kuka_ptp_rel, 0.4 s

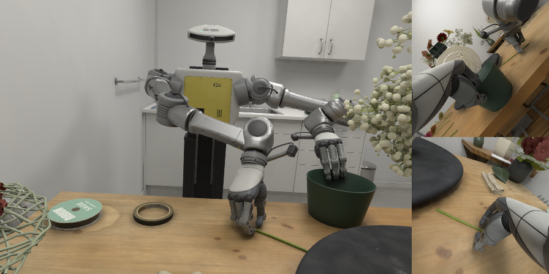R joints 84 2 -80 48 46 -76 112, 807 130 5, 14 20 -97, 80 -59 0, 10, tips 17 32 123, 18 69 124, 7 47 80, -11 43 72. L joints 23 77 -18 117 -145 44 -143, 641 364 83, 54 10 -84, -82 26 -50, 4, tips 16 -38 135, 25 -58 136, 6 -58 135, -11 -62 132. Torso joints 690. Camera 1363 8 345, -97 0 -23, -1 100 5

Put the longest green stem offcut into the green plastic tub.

R: PTP_REL {A1 -0.32, A2 -0.71, A3 -0.16, A4 -1.40, A5 -0.12, A6 0.74, A7 -0.35}
R: GRIP(10.3)
L: PTP_REL {A1 0.16, A2 -0.12, A3 -0.18, A4 -0.24, A5 0.06, A6 -0.07, A7 -0.15}
L: GRIP(0.0)
L: SET_thumb({thumb_x 0.1, thumb_y -3.1, thumb_z -1.5})
L: SET_index({index_x -0.7, index_y 0.4, index_z -1.1})
L: SET_middle({middle_x 0.0, middle_y -1.2, middle_z -0.6})
L: SET_ring({ring_x 0.0, ring_y -0.3, ring_z -0.6})
